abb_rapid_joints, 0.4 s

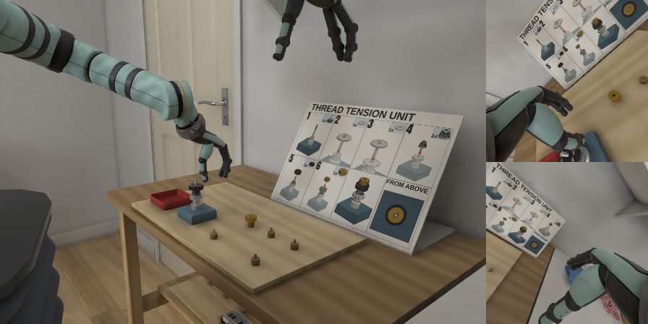R joints 120 32 -99 90 -119 78 -115, 509 38 382, 0 0 -100, 100 0 0, 81, tips 13 -10 103, 18 89 104, 3 89 105. L joints 38 75 -58 109 54 -74 106, 465 382 125, 0 0 -100, -89 -45 0, 41, tips 13 -12 104, 20 -66 106, 6 -66 105. Torso joints 341. Base. Camera 234 -437 367, 33 91 -24, 94 -35 -1
T_ROB_R: MoveAbsJ [119.9,32.0,-98.6,90.3,-119.2,77.8,-114.6], vmax, fine, tool0;
T_ROB_R: g_MoveTo 80.6;
T_ROB_R: Set_thumb [12.6,-10.3,103.3];
T_ROB_R: Set_index [17.8,89.0,104.3];
T_ROB_R: Set_middle [3.4,89.5,105.3];
T_ROB_L: MoveAbsJ [38.2,74.9,-58.3,108.7,54.0,-74.1,106.1], vmax, fine, tool0;
T_ROB_L: g_MoveTo 41.3;
T_ROB_L: Set_thumb [12.8,-12.2,104.4];
T_ROB_L: Set_index [20.2,-66.2,105.6];
T_ROB_L: Set_middle [5.6,-65.8,105.4];
Set_torso [341.4];
Set_base [0.0,0.0,0.0];

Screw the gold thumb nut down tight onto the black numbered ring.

T_ROB_R: MoveAbsJ [120.0,32.0,-98.6,90.4,-119.2,77.9,-114.4], vmax, fine, tool0;
T_ROB_L: MoveAbsJ [43.0,58.2,-60.7,93.2,50.0,-76.1,104.9], vmax, fine, tool0;
T_ROB_L: g_MoveTo 41.9;
T_ROB_L: Set_thumb [12.9,-11.7,104.4];
T_ROB_L: Set_middle [5.6,-65.2,105.4];
Set_base [0.2,-0.1,0.0];
